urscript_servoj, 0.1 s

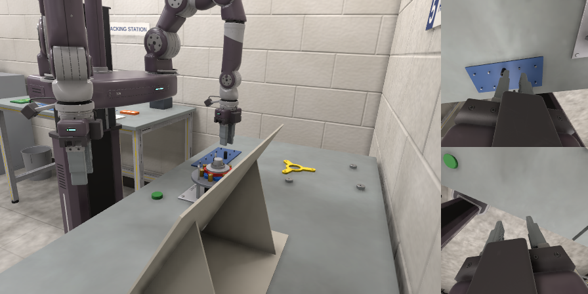R joints 31 16 41 115 1 8 -76, 294 -326 147, 0 0 -100, 70 -72 0, 50. L joints 11 30 39 113 -2 -1 -20, 320 239 90, -1 0 -100, -20 -98 0, 24. Torso joints 798. Base. Camera 842 -679 409, -49 82 -31, 85 52 4
servoj([0.5336, 0.2728, 0.7144, 2.0023, 0.0260, 0.1481, -1.3285]) # right
rq_move(120) # right
servoj([0.1937, 0.5150, 0.6843, 1.9693, -0.0432, -0.0195, -0.3507]) # left
rq_move(191) # left
set_torso([0.798])
set_base([0.000, 0.000, 0.0000])

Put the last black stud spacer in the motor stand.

servoj([0.5347, 0.2715, 0.7138, 2.0033, 0.0230, 0.1486, -1.3263]) # right
servoj([0.2989, 0.5551, 0.7414, 1.9129, -0.0241, -0.0596, -0.4599]) # left
set_base([0.000, 0.000, 0.0001])
